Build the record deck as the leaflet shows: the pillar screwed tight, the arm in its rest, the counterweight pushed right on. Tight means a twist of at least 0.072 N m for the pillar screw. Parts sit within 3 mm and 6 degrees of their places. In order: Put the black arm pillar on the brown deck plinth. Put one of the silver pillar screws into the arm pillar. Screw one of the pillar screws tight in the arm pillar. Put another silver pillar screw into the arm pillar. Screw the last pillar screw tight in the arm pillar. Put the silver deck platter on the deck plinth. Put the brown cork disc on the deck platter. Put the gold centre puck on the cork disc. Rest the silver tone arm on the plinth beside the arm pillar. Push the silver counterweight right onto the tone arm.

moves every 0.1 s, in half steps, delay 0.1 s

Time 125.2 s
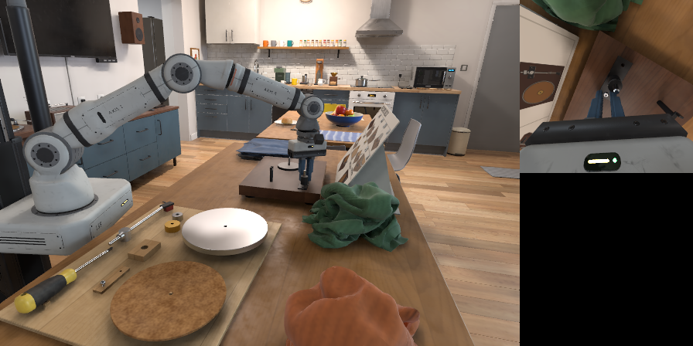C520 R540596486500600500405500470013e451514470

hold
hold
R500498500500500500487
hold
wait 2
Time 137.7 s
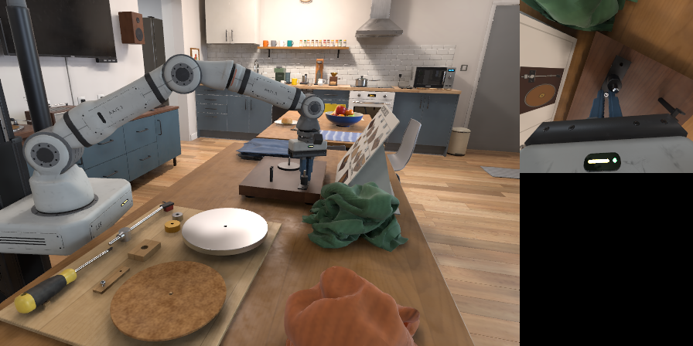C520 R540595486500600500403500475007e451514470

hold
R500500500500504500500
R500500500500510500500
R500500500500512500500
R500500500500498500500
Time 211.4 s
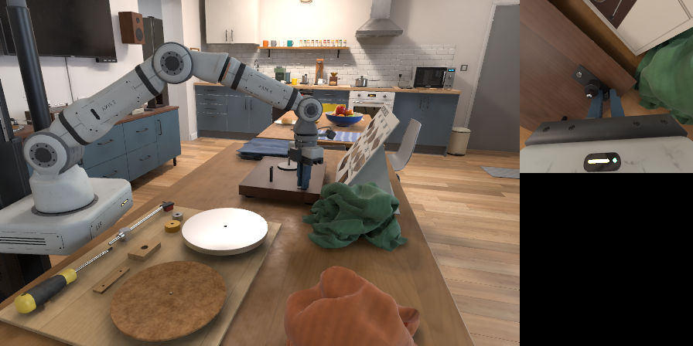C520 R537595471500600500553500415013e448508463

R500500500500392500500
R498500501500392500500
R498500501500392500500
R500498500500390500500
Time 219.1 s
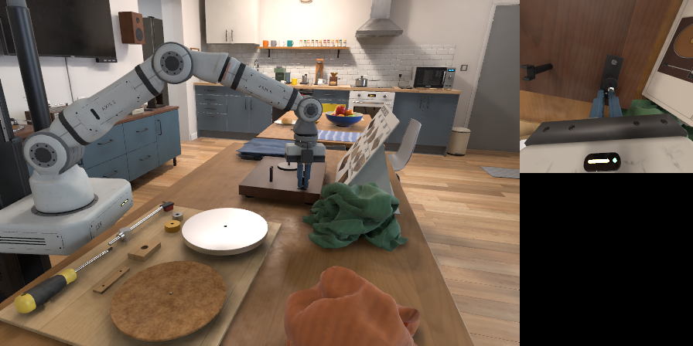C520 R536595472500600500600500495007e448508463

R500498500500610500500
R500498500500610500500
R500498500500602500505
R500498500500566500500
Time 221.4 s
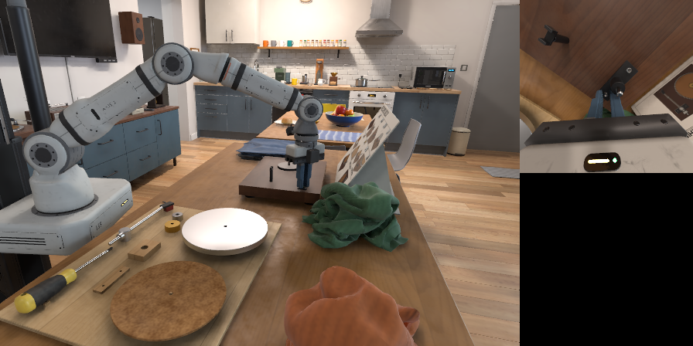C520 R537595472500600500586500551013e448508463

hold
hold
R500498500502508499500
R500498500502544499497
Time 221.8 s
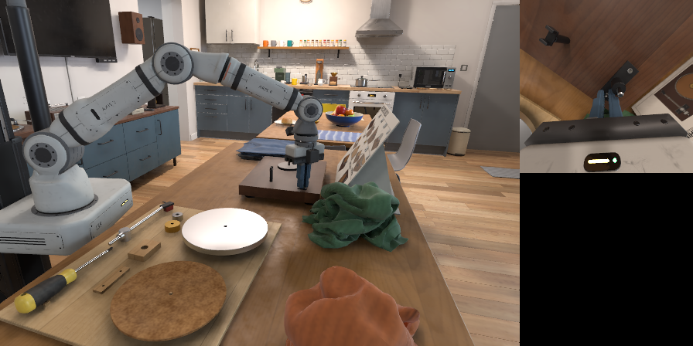C520 R536595472500600500586500551008e448508463

R500498500500584500504
R500500500500606500500
R500500500500610500500
R500500500500610500500
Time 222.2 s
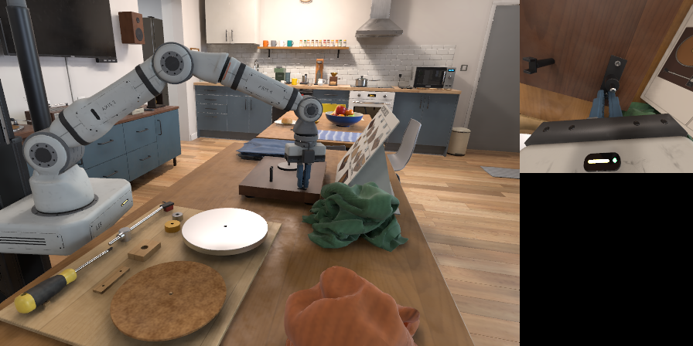C520 R536595472500600500600500504008e448508463

R500500500500608500500
R500500500500608500500
R500500500500602500515
R500500500500566500505
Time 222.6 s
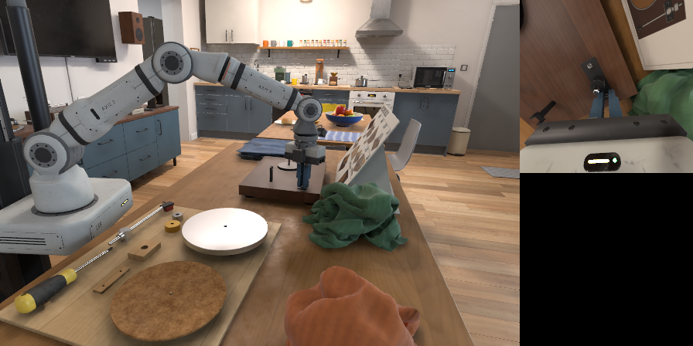C520 R537595472501600500574500433008e448508463

R500498500500520500500
R500498500500462500500
R500500500500416500500
R498500501500394500500
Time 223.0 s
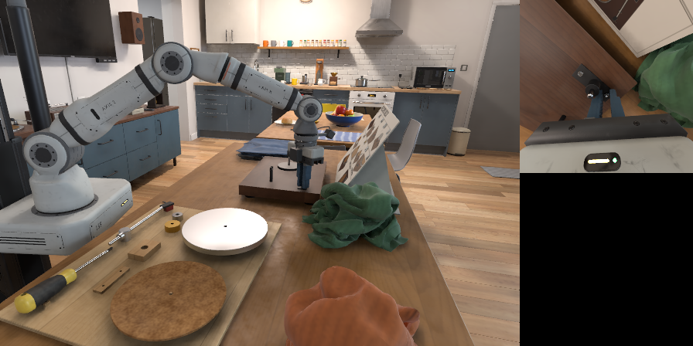C520 R537595472501600500560500420013e448508463

R499500498500390500500
R500498500500390500500
R500500500500392500500
R500500500500392500500
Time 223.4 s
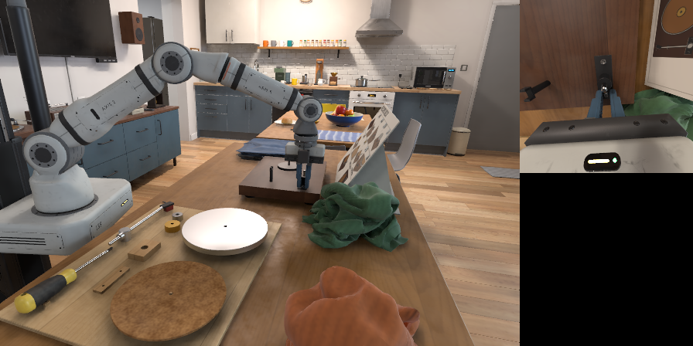C520 R537595472500600500600500495013e448508463

R499500498500398500500
R499498498500434500500
R500498500500474500500
hold
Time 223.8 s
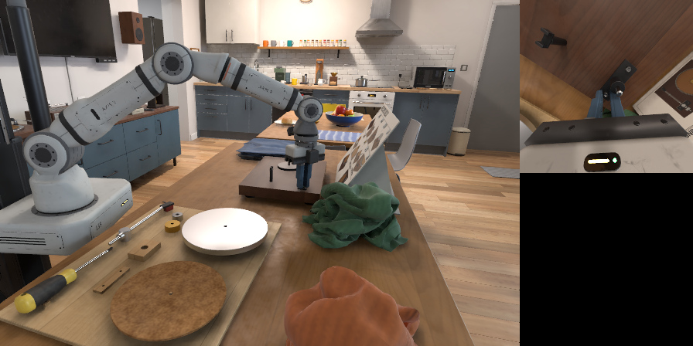C520 R536595472500600500586500551013e448508463

R500500500499500498494
hold
hold
hold
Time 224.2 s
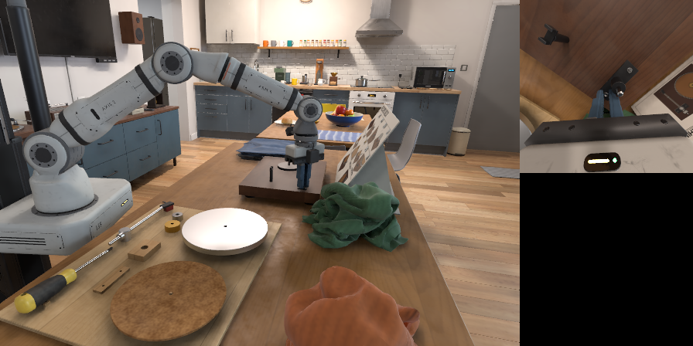C520 R536595471500600500586500551008e448508463

R501500502500508500500
R501500502500544500497
R498500501500584500504
R500500503500606500500
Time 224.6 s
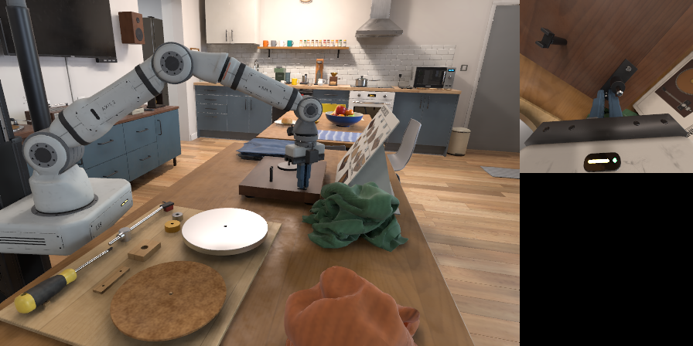C520 R536595471500600500591500541007e448508463

R500500500500610500500
R500500500502610499500
R500500500502610499500
R500500500500610500500
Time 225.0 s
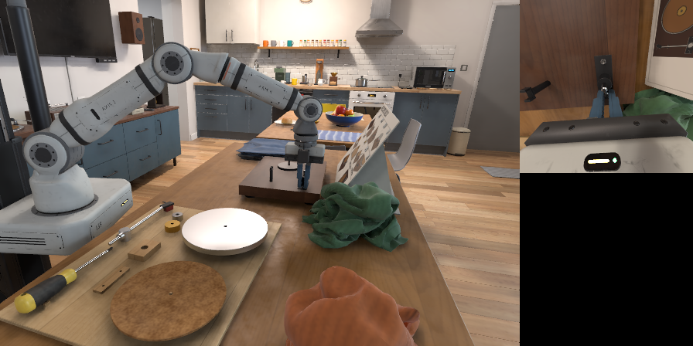C520 R537595472501600500590499457008e448508463

R500500500501602502515
R500500500500566500505
R499498498500518500500
R498498501500460500500
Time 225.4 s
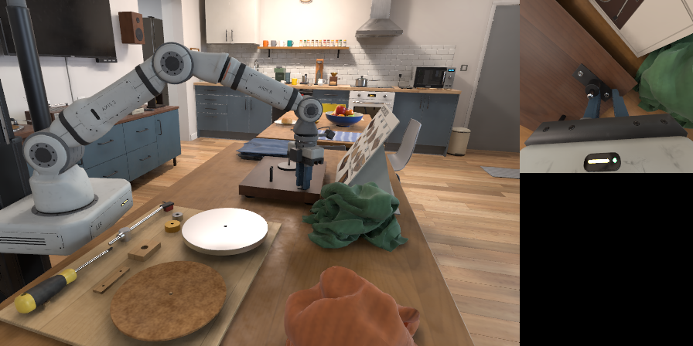C520 R537596471500600500552500415023e448508463

R500498500500416500500
R500500500500396500500
R500500500500392500500
R500500500500390500500
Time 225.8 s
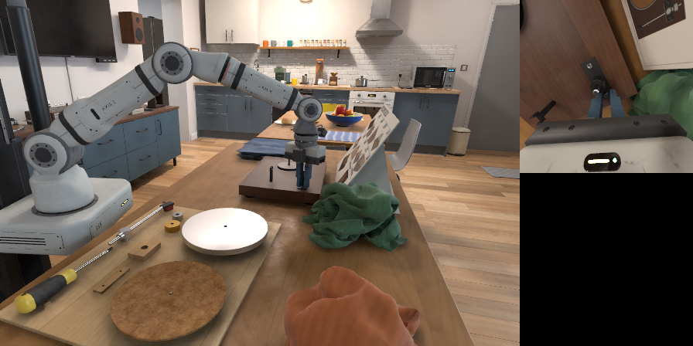C520 R537595472500600500586500448013e448508463

R500500500500390500500
R500500500500390500500
R499498498500398500500
R499498498500434500500
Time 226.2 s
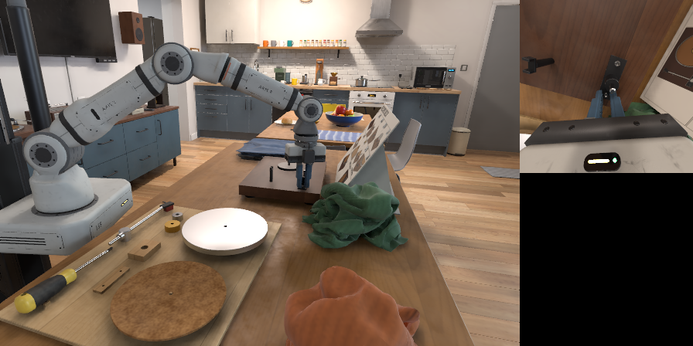C520 R537595472500600500597500524013e448508463

hold
hold
R500500500500500500494
hold
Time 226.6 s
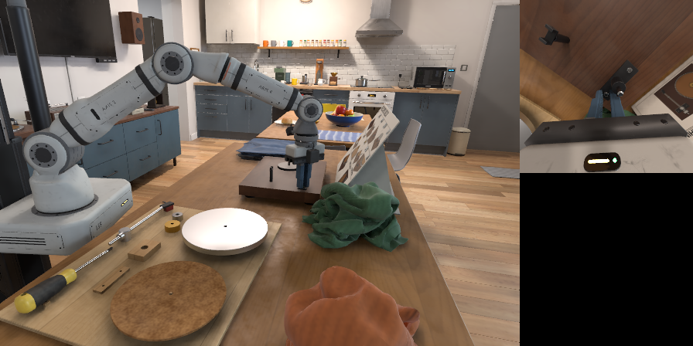C520 R536595471500600500586500551013e448508463

hold
hold
R501500502499508498500
R500500500500544500500
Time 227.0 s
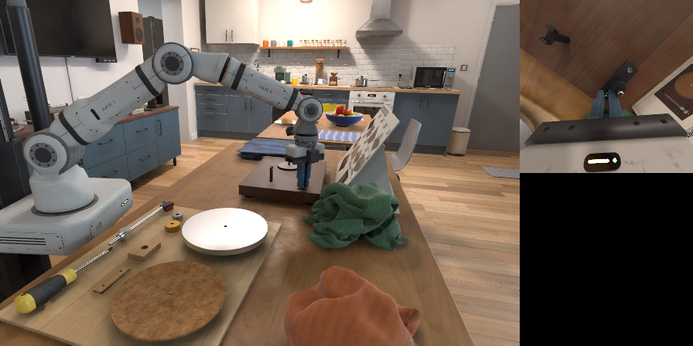C520 R536595471500600500586500551008e448508463

R498500501500584500497
R500500500500606500504
R501500502500608500500
R500498500500608500500
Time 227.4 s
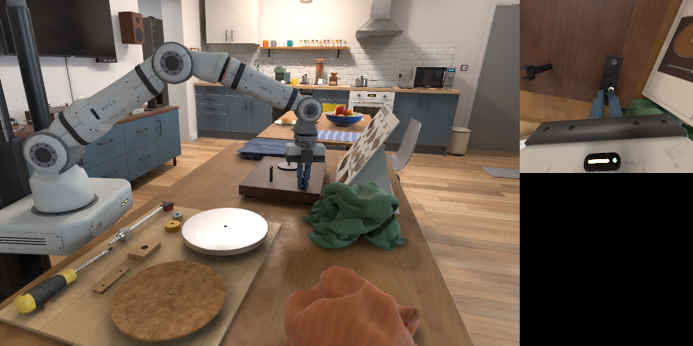C520 R536595472500600500600500494008e448508463

R500498500500610500500
R500498500500610500500
R500500500500602500514
R500500500500566500505
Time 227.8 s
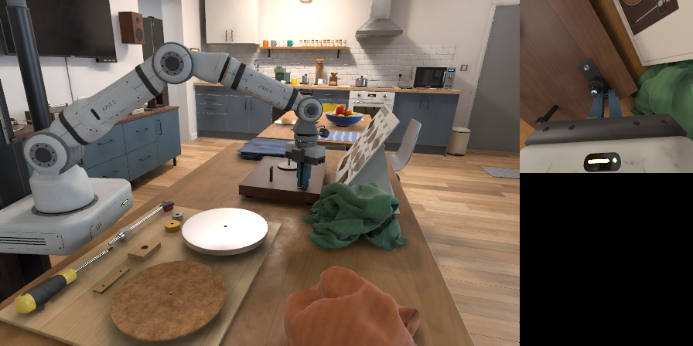C520 R537595471500600500567500426012e448508463

R498500501500526500500
hold
hold
hold
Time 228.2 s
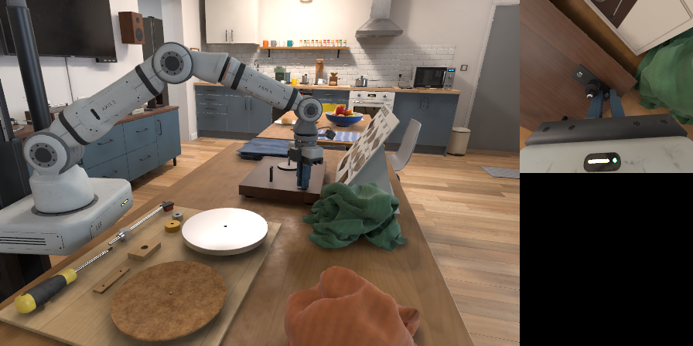C520 R536595472500600500551500414013e448508463

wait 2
R500500500500462500500
R500500500500424500500
R500500500500404500500
R500498500500402500500
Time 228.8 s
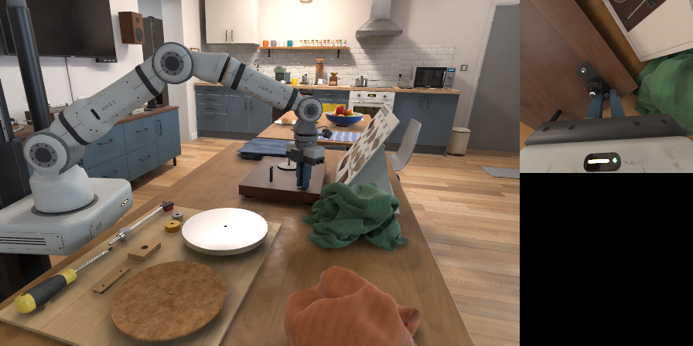C520 R537595472500600500572500430013e448508463

R500498500500402500500
R500500500500404500500
R500500500500404500500
R500500500500410500500
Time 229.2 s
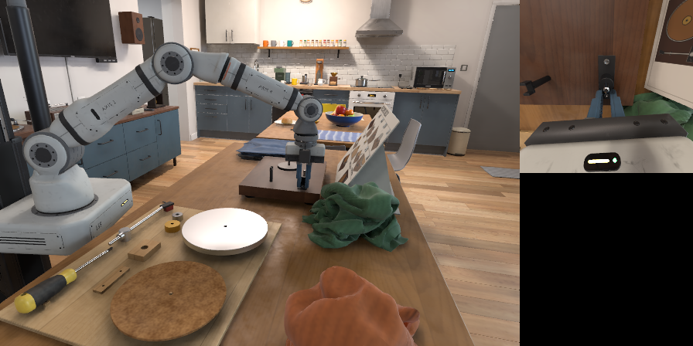C520 R536595472500600500600500493013e448508463

R499500498500442500500
hold
R500498500500496500500
R500498500500500500487
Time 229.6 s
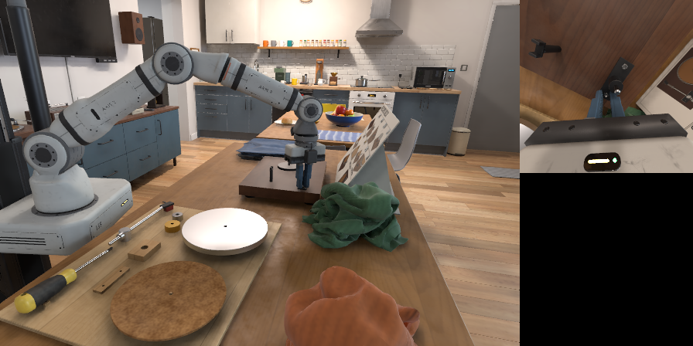C520 R536596472500600500594500535013e448508463

hold
hold
hold
hold
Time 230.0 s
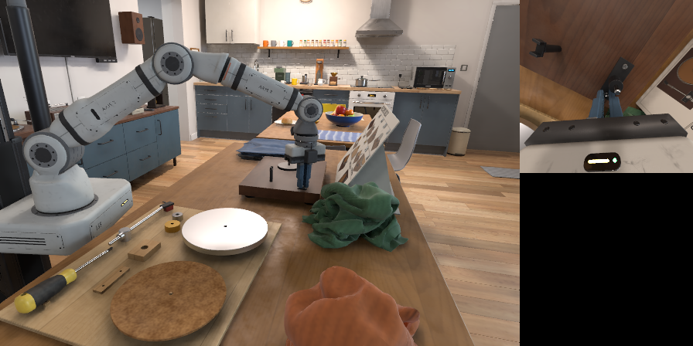C520 R536595472500600500594500535008e448508463

hold
hold
hold
R500500500500506500500
R500500500500512500500
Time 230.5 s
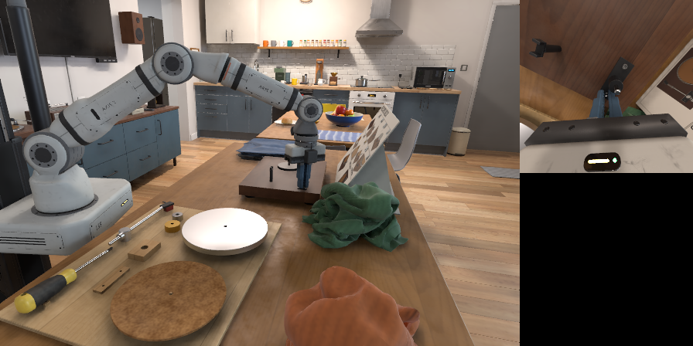C520 R536595472500600500594500535007e448508463

R500500500500514500500
R501500502500514500500
R501500502500512500500
hold
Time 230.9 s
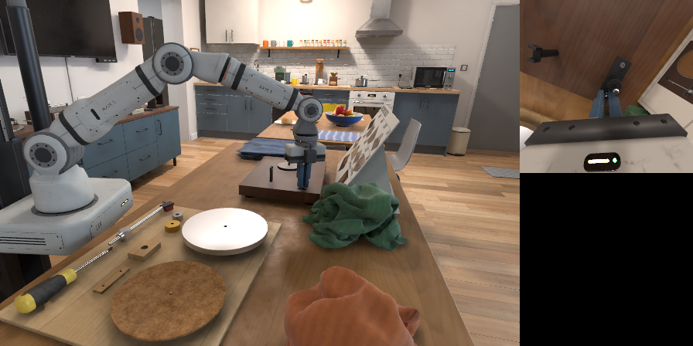C520 R536595472500600500596500527007e448508463

R501500502500504497500
R501500502500504497500
R501500502500506500500
R501500502500506500500
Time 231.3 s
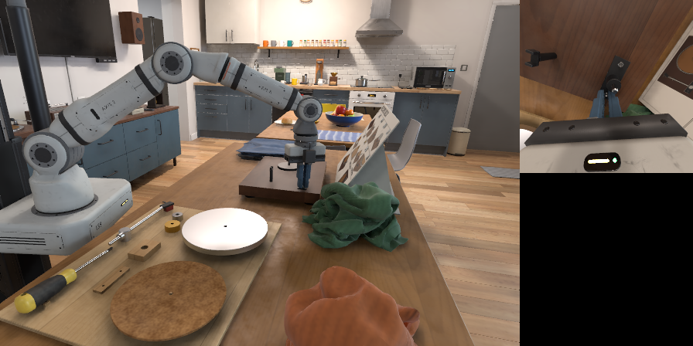C520 R536595472500600500597500522007e448508463

R500500500500508500500
R500500500502512499500
R500500500500514500500
R500500500500516500500
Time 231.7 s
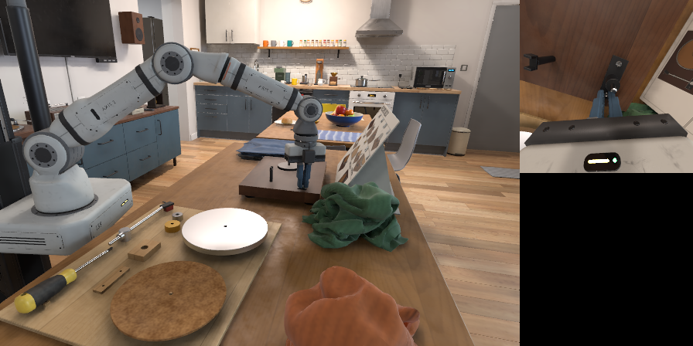C520 R536595472500600500599500517007e448508463

R500500500500516500500
R500500500500514500500
R500500500500514500500
R500500500500514500500
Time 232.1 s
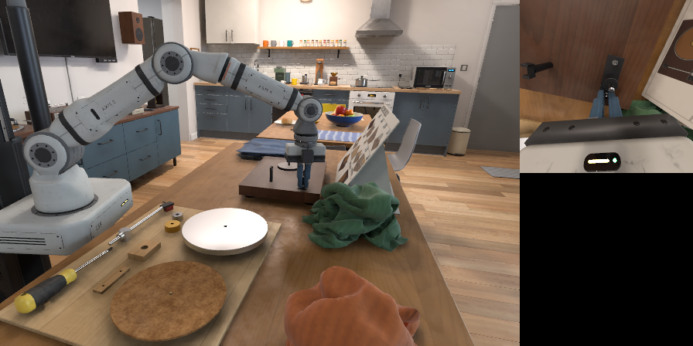C520 R536595472500600500600500506007e448508463

R500500500500516500500
R500500500500514500500
R500500500500510500500
R500500500500500500500
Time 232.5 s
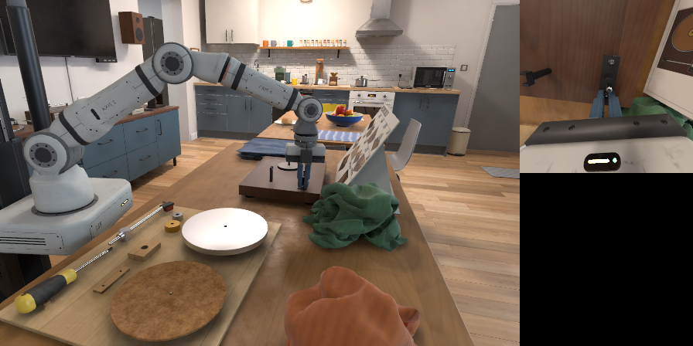C520 R536595472500600500600500496007e448508463

hold
hold
hold
hold
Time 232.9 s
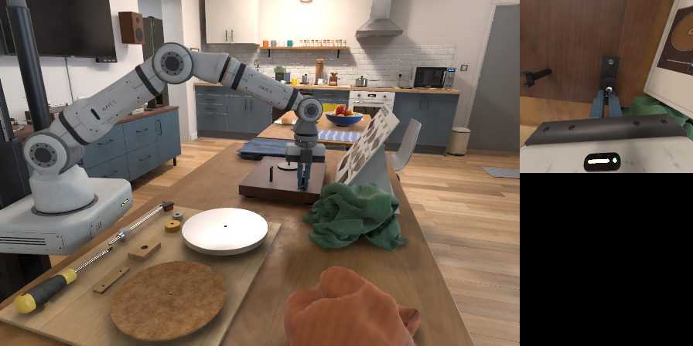C520 R536595472500600500600500496007e448508463

R500500500500500500514
R500500500500500500505
hold
hold
hold
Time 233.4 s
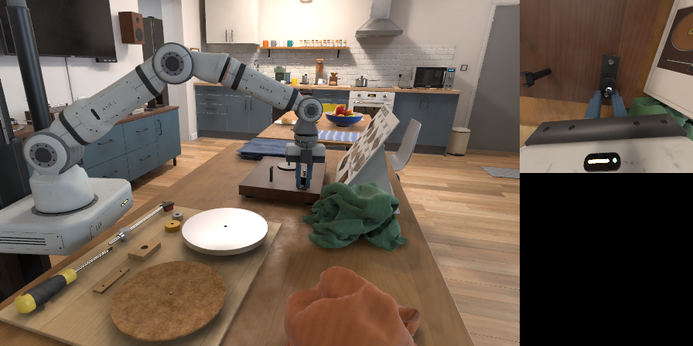C520 R537596472500600500600500496014e448508463

hold
hold
R500498500
R500498500500500500488
R500498500
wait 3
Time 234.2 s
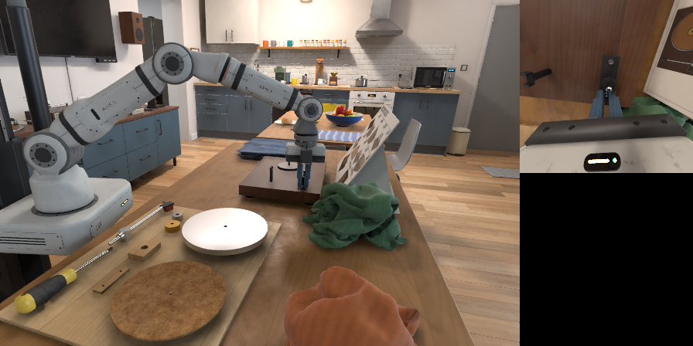C520 R536595472500600500600500496008e448508463

hold
hold
hold
R500498500500504500500
R500498500500510500500
